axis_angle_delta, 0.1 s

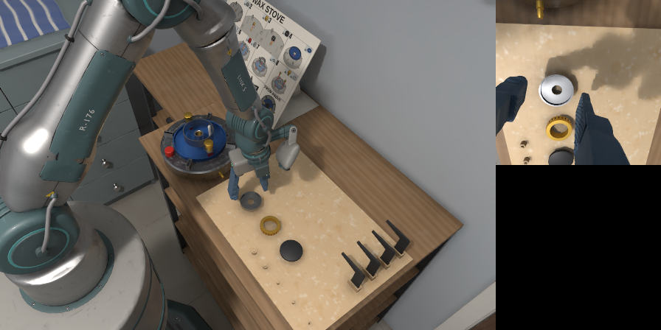R 493 -60 78, 12 -5 -99, 90 -42 13, 66. Camera 70 -460 893, 43 45 -78, 72 -69 -1

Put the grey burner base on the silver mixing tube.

position: 0.0 -0.8 -1.8; rotation: -0.95 -0.27 -0.11 0.4
